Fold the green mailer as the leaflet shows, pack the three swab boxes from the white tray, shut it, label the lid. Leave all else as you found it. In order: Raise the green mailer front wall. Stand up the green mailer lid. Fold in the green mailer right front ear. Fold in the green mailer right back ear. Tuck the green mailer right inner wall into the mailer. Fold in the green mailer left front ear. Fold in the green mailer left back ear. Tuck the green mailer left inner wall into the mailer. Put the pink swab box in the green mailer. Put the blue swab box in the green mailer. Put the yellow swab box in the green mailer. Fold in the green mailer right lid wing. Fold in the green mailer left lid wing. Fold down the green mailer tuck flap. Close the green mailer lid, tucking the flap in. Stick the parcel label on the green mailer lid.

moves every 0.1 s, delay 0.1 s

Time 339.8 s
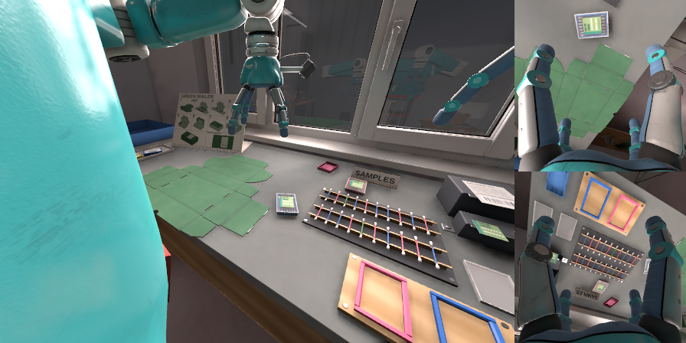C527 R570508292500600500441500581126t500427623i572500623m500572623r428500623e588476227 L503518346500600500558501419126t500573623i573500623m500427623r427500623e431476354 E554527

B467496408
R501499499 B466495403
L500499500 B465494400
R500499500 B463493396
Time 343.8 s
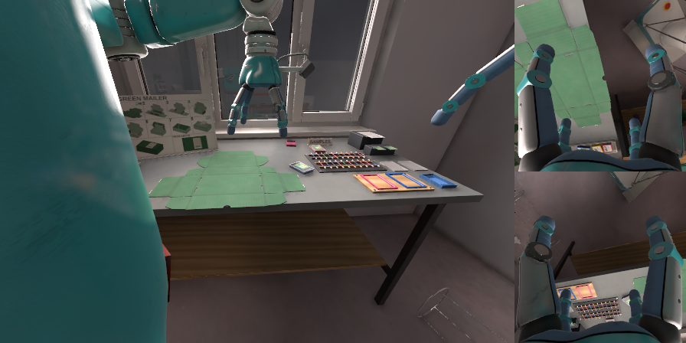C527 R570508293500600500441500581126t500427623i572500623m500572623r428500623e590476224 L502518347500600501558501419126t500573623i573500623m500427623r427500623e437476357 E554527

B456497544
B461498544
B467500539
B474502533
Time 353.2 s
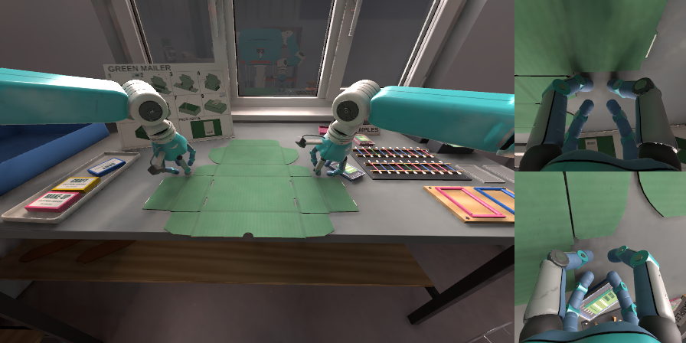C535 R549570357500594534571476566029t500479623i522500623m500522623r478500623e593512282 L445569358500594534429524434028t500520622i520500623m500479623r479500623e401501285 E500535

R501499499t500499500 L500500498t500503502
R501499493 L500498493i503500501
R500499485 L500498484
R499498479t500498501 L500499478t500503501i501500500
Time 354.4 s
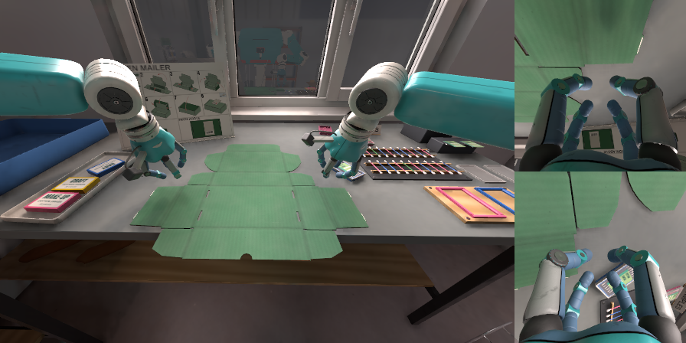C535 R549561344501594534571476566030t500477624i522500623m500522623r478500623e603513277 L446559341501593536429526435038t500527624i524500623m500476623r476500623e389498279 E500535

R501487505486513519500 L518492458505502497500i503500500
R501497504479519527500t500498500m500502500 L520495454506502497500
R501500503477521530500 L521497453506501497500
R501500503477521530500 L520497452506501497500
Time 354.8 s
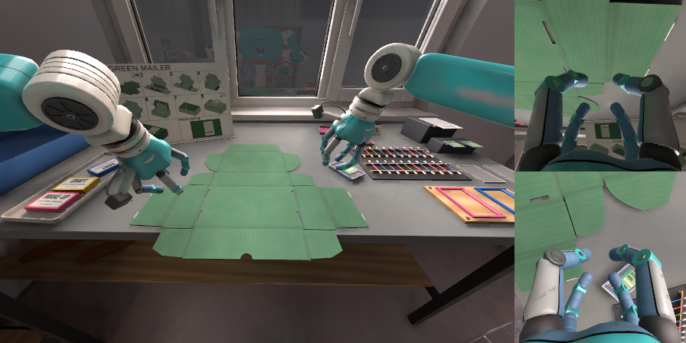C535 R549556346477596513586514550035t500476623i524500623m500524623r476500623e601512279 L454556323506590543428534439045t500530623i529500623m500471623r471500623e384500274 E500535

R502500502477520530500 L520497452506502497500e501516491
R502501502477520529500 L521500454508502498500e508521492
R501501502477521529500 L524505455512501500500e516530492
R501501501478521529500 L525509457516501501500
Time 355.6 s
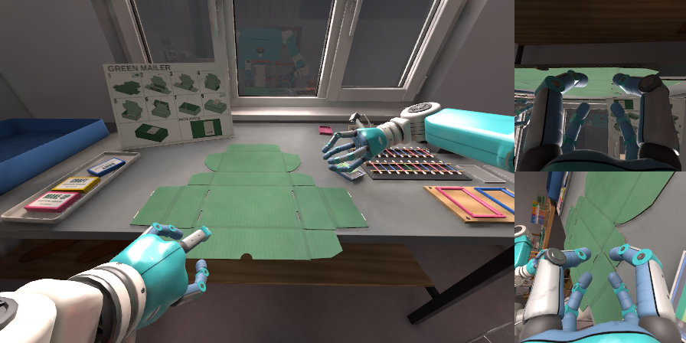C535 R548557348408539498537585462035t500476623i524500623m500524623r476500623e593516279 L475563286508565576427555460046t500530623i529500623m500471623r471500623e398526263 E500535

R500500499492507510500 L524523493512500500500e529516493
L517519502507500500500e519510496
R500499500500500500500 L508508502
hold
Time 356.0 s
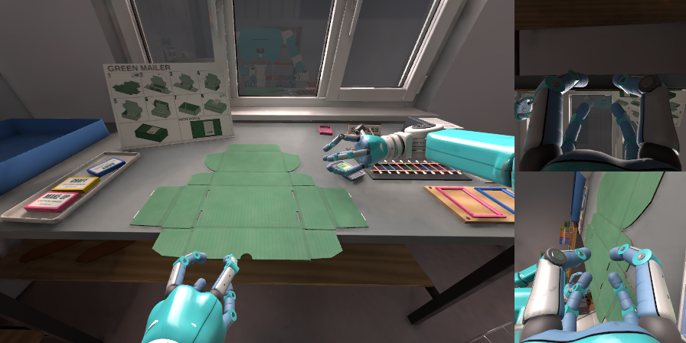C535 R548557348403526504520583449035t500476623i524500623m500524623r476500623e591518278 L484571283507552585427561469046t500530623i529500623m500471623r471500623e411534258 E500535

R500498499
L499499500
hold
hold
hold
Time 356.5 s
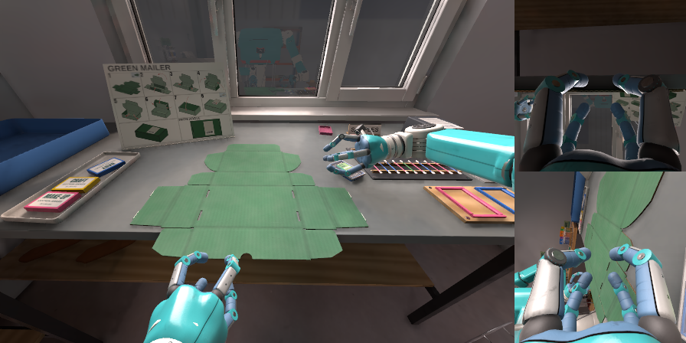C535 R548557348403526504520583449035t500476623i524500623m500524623r476500623e591518278 L484571284507552585427561469046t500530623i529500623m500471623r471500623e411535258 E500535

L500499500
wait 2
L500499500
hold
L500499501t500502500i503500500m500498500r497500500
L500498509
L500497517m500498500
L500499521r499500500
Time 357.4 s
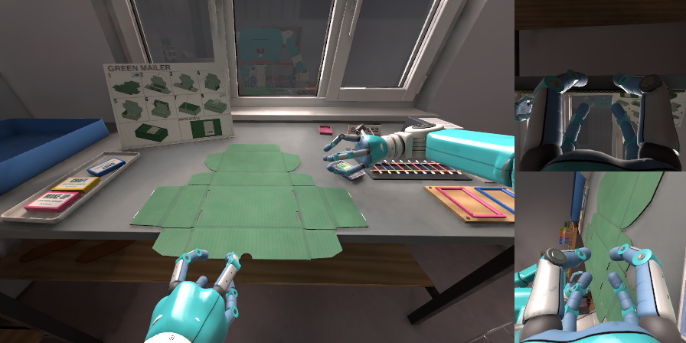C535 R548556348403526504520583449035t500476623i524500623m500524623r476500623e591518278 L484571286507552585427561469048t500531623i531500623m500470623r469500623e411534259 E500535

L500501520
L500500511
hold
hold
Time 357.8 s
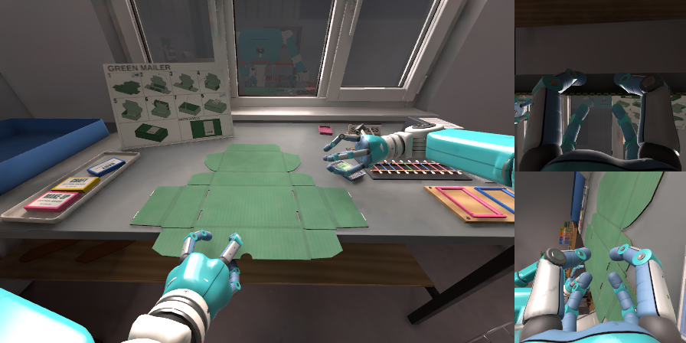C535 R548557348403526504520583449035t500476623i524500623m500524623r476500623e591518278 L484571293507552585427561469050t500531623i532500623m500469623r468500623e410532262 E500535

Lt500496500i495500500m500504500r504500500
L500499500t500495500i494500500m500505500r505500500
Lt500495500m500505500r505500500
Lt500495500i494500500m500505500r505500500
Lt500495500i494500500m500505500r505500500
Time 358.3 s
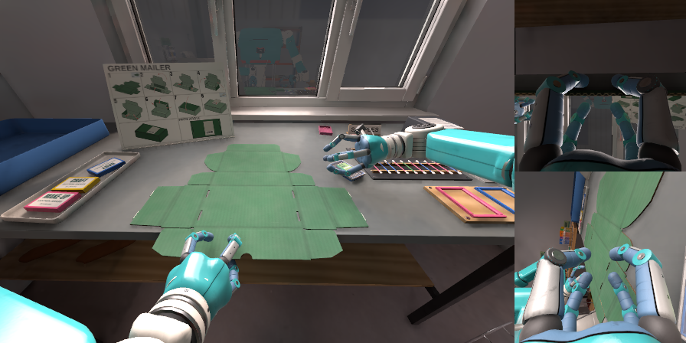C535 R548556348403526504520583449035t500476623i524500623m500524623r476500623e591518278 L484571293507552585427561469041t500527623i527500623m500472623r472500623e410532262 E500535

Lt500495500i494500500m500505500r505500500
Lt500495500i494500500m500505500r505500500
Lt500495500i494500500m500505500r505500500
Lt500495500i494500500m500505500r505500500
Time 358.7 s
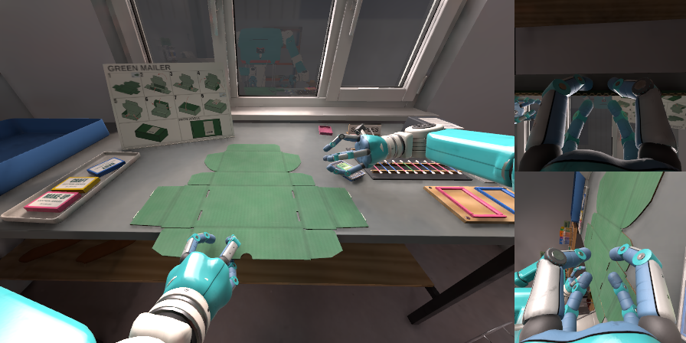C535 R548556348403526504520583449035t500476623i524500623m500524623r476500623e591518278 L484571294507552585427561469030t500521623i521500624m500478623r477500623e410532262 E500535

Lt500495500i494500500m500505500r505500500
Lt500495500i494500500m500505500r506500500
Lt500494500i494500500m500505500r506500500
Lt500499500i493500500m500505500r506500500
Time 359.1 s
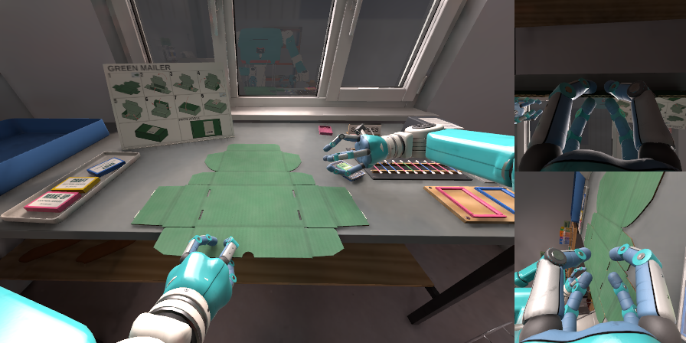C535 R548556348403526504520583449035t500476623i524500623m500524623r476500623e591518278 L484571293507552585427561469019t500516623i514500624m500483623r483500623e410532262 E500535

Li493500500m500506500r506500500
Li493500499m500501499r501500499
Lt500490495i487500492m500511494r512500493
Lt500481490i477500483m500522486r523500485
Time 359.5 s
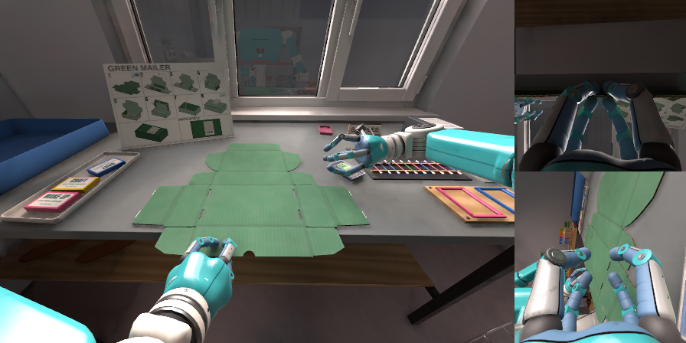C535 R548556348403526504520583449035t500476623i524500623m500524623r476500623e591518278 L484571293507552585427561469015t500515624i510500625m500487624r487500624e410532262 E500535

Lt500477485i470500474m500530477r531500477
L500499497t500480487
L500497487495500500500e501501499
L501496476491500501500e501503496
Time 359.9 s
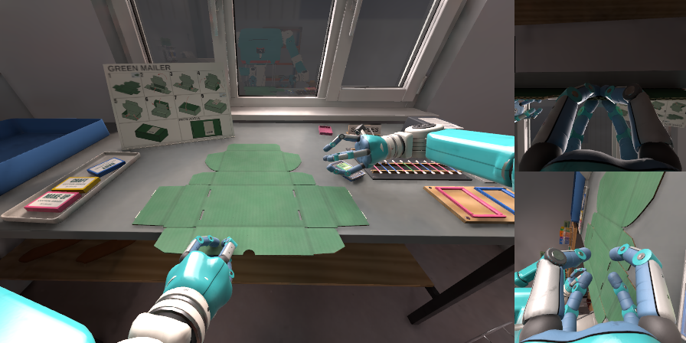C535 R548556348403526504520583449035t500476623i524500623m500524623r476500623e591518278 L484570294507550586427561470007t500509621i507500623m500488622r488500623e410532262 E500535

L501500477m500529479e501504494
L500506484498501500500
L499511489500500500500
L499513492501500501500
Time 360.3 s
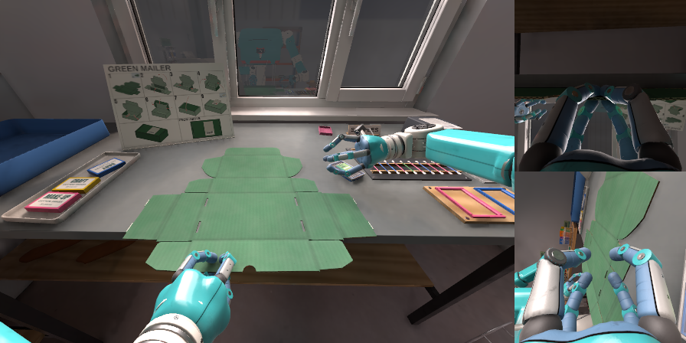C535 R548557348403526504520583449035t500476623i524500623m500524623r476500623e591518279 L484570286507555583427560467007t500509622i508500623m500488622r489500623e411534260 E500535

L499511493
L499508494
hold
hold
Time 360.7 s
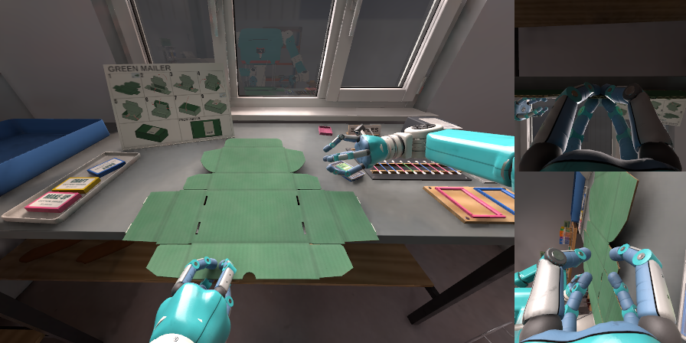C535 R548557348403526504520583449035t500476623i524500623m500524623r476500623e591518279 L484572285507550586427562470008t500510622i508500623m500488622r488500623e411535258 E500535

L498506494
L498507492
L498508492
L497508491
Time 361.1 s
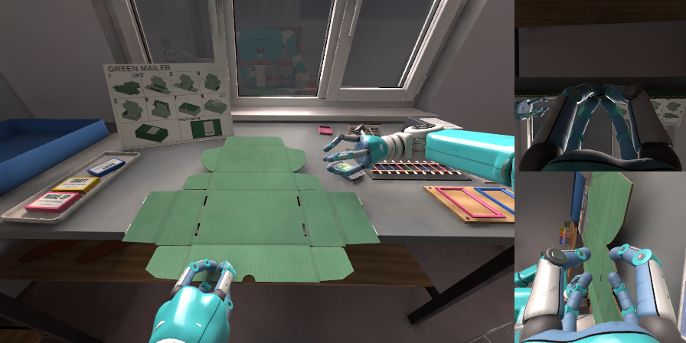C535 R548557348403526504520583449035t500476623i524500623m500524623r476500623e591518279 L484573284507550586427562470008t500510622i508500623m500488622r488500623e411535258 E500535

hold
hold
hold
R489507499497501498500t500499500i501500500m500501500r499500500
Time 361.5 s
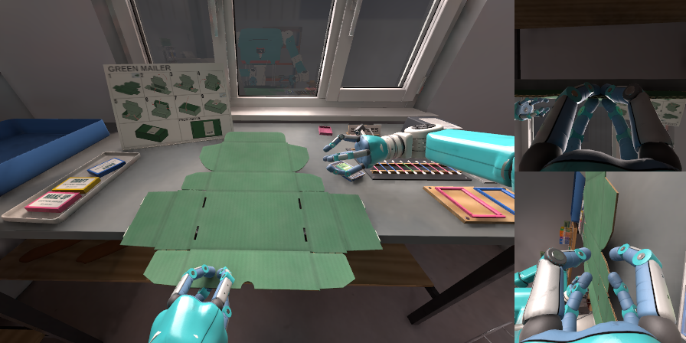C535 R548557348403526504520583449035t500476623i524500623m500524623r476500623e591518279 L484574282507550586427562470008t500510622i508500623m500488622r488500623e411536257 E500535

R478515498495502496500
R473514498495502497500
R473509500497501498500
R472505500
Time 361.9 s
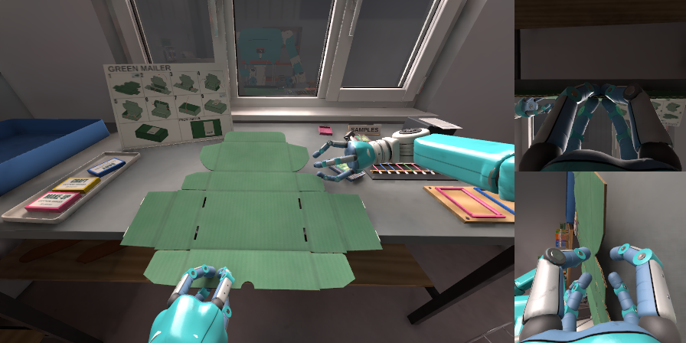C535 R540562348405530505522580444036t500475623i525500623m500525623r475500623e587520278 L484574282507550586427562470008t500510622i508500623m500488622r488500623e411536257 E500535

R472501500
R472499500
R474499501t500505500i496500500m500496500r504500500
R483499501i495500500m500495500r505500500
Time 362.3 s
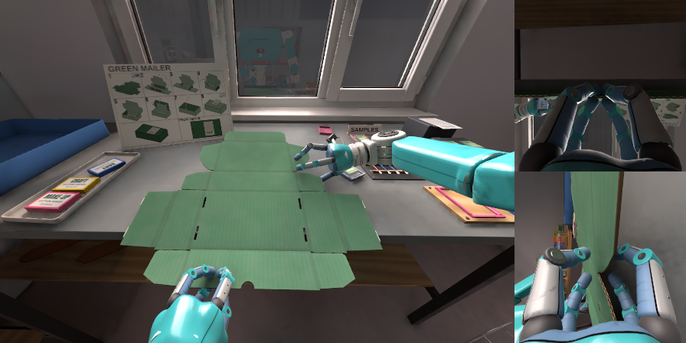C535 R528563348405530505523579443036t500475623i525500623m500525623r475500623e581522277 L484574282507550586427562470008t500510622i508500623m500488622r488500623e411536257 E500535

R495499500t500506500
Rt500506500i495500500m500495500r505500500
Rt500505500i495500500m500495500r505500500
Rt500506500i495500500m500495500r505500500
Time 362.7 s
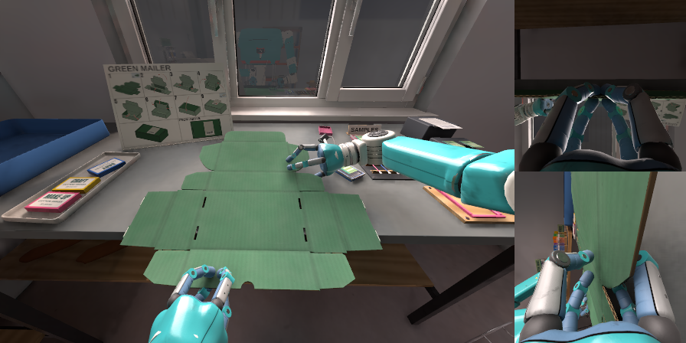C535 R524563348405531505523579443025t500481623i521500623m500520623r479500623e579522278 L484574282507550586427562470008t500510622i508500623m500488622r488500623e411536257 E500535

Rt500506500i495500500m500495500r505500500
Rt500506500i495500500m500495500r505500500
Rt500506500i495500500m500495500r505500500
Rt500506500i495500500m500495500r505500500
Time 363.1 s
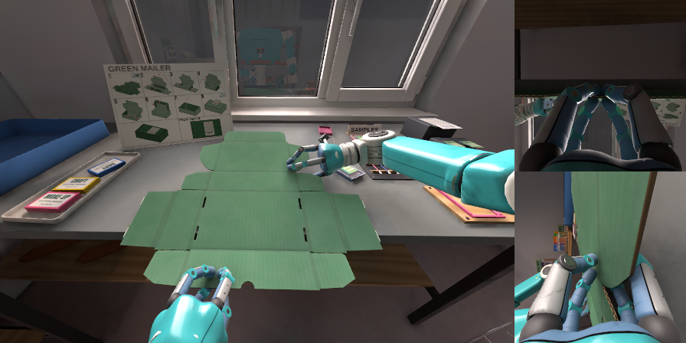C535 R524563348405530505523579443013t500488624i515500623m500515623r485500623e579522278 L484574282507550586427562470008t500510622i508500623m500488622r488500623e411536257 E500535

Rt500500499i494500500m500494500r506500500
Ri494500500m500496500r506500500
Ri500500499m500499499r506500500
Rt500507497i493500496m500492496r507500496
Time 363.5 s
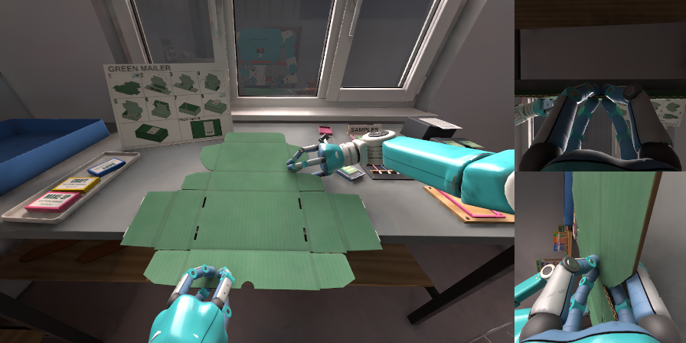C535 R524563348405530505522579443008t500489624i511500624m500511624r490500624e579522278 L484574282507550586427562470008t500510622i508500623m500488622r488500623e411536257 E500535

Rt500515492i480500487m500480487r519500487
Rt500521487i470500478m500470478r528500477
R500499500501500499500t500520486i469500476m500469475r531500474 L499504499
R500497503509497499500 L498501504
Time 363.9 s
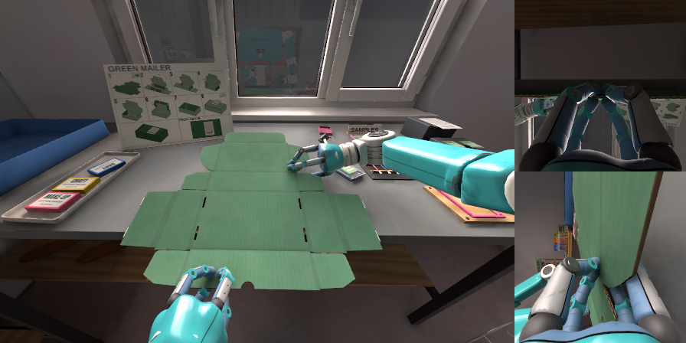C535 R524563348405530504522579443002t500493622i509500623m500509623r491500624e579522278 L484574282507550586427562470008t500510622i508500623m500488622r488500623e411536257 E500535

R500494505517494499500i471500477m500470476r530500475 L498498509
R499493508521494498500 L498496514
R499494507521493497500t500519487r529500476 L498495515
R499493505521493497500 L499495515493500501500
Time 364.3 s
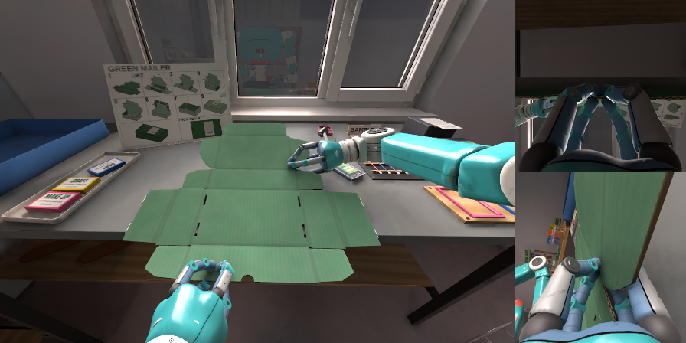C535 R524561350405530505526589462001t500494621i509500623m500509623r491500623e578520280 L484572285507552585427561469008t500510622i508500623m500489622r489500623e410535258 E500535

R498493505522493498500 L499494516489499500500e496490513
R498494505522492498500 L499494516487499500500e496489514
R497494503521492498500 L499496515487500500500
R497492496523492497500 L500498510491500500500
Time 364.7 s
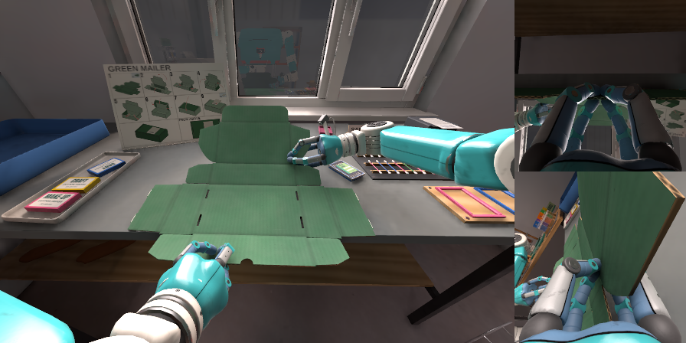C535 R524558353405530505529595495001t500494621i509500623m500509623r492500623e577516283 L483569291507561579427557462007t500509622i508500623m500489622r489500622e409531263 E500535

R498490487525491497500
R499489482525491497500e518525476 L500502502
R499490482523492498500i471501477m499470475r528501477
R499494488514495499500
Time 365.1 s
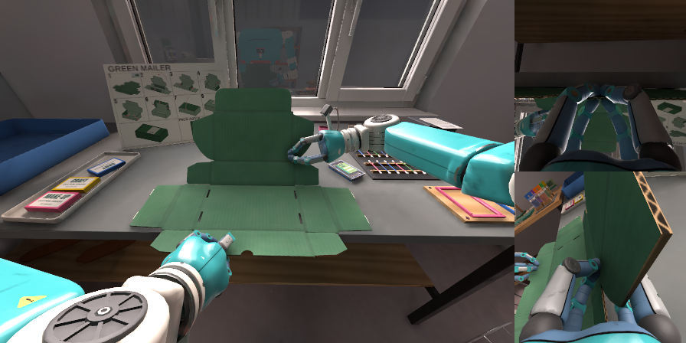C535 R523554350405531505530589533001t500494621i508500622m500508623r492500623e581523277 L483568293508565575427555459007t500509622i508500623m500489622r489500622e408530264 E500535

R499498495506498499500
hold
Ri472501478m499470475r527501478
R500499498502499499500
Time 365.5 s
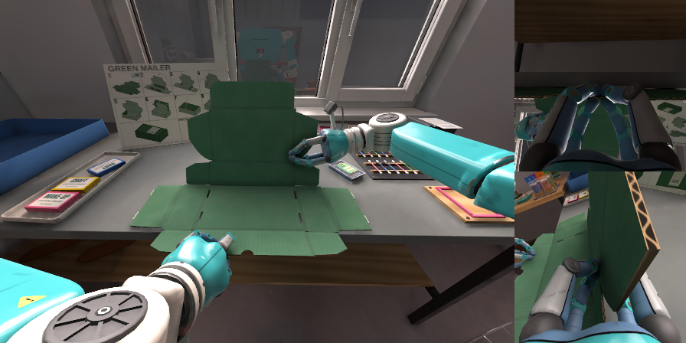C535 R523553347405530505529584546001t500494621i508500622m500508623r492500623e583526273 L483568293508565575427555459007t500509622i508500623m500489622r489500622e408530264 E500535

R500497489513496500500i472501478m499470475r528501477
R500495478525492500500i472501478m499470475r528501477
R500496473531490500500i472501478m499470475r528501477
R499499473532490500500i472501478m499471476r527501478
